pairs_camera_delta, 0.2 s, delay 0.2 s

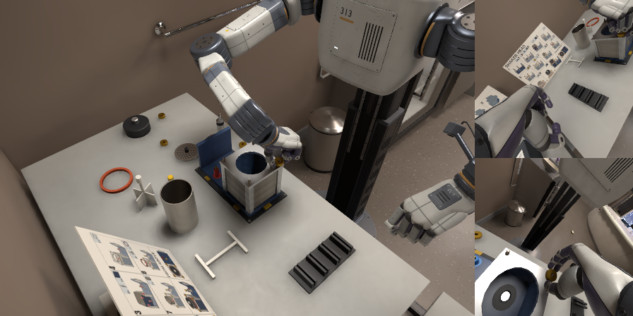R 110 5 896, 4 70 72, 82 -43 38, 24, tips 15 27 125, 24 65 125, 6 67 125, -10 40 66, -21 39 60. L 334 142 657, 4 70 72, 97 -20 15, 20, tips 17 -23 106, 17 -72 108, 6 -44 74, -10 -40 66, -22 -39 59. Base. Camera 1678, -3 -70 -71

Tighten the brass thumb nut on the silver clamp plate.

R: position x=+0 y=-1 z=+1 rotation rx=+1.3 ry=+23.9 rz=+24.5 grip=-18 thumb thumb_x=+1 thumb_y=+6 thumb_z=-2 index index_x=-1 index_y=-5 index_z=+0 middle middle_x=+0 middle_y=-4 middle_z=+0 ring ring_x=+0 ring_y=+0 ring_z=+0 little little_x=+0 little_y=+0 little_z=-1 | L: position x=+0 y=+0 z=+0 grip=-1 thumb thumb_x=+0 thumb_y=+0 thumb_z=+1 index index_x=+0 index_y=+0 index_z=+0 middle middle_x=+0 middle_y=+1 middle_z=+0 ring ring_x=+0 ring_y=+0 ring_z=+0 little little_x=+0 little_y=+0 little_z=+0
